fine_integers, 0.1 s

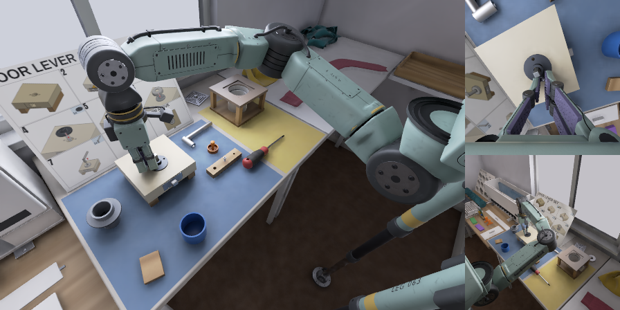R 674 309 90, 0 0 -100, -91 41 0, 8. Base. Camera 302 421 504, 44 -50 -75, -72 -69 4
67398,30938,8952,17045,-26345,27,752,0,0,0

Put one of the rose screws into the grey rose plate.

67398,30939,8853,17047,-26355,38,2252,-4,7,0
